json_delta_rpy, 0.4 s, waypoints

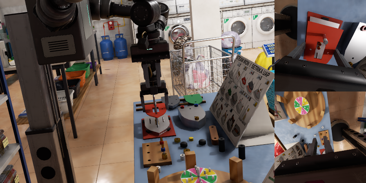R 361 -401 326, 0 0 -100, -100 0 0, 22. L 374 40 89, 0 1 -100, 100 0 0, 93. Base. Camera 329 -1345 582, -2 96 -28, 99 -2 -12

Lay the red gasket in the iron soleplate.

{"right": {"position": {"x": -0.9, "y": 0.1, "z": 0.2}}, "left": {"position": {"x": -0.1, "y": -0.1, "z": -43.6}, "rotation": {"roll": -0.2, "pitch": -0.3, "yaw": 0.1}, "grip": 0.75}, "base": {"forward": 0.1, "left": 0.0, "turn_left": 0.0}}
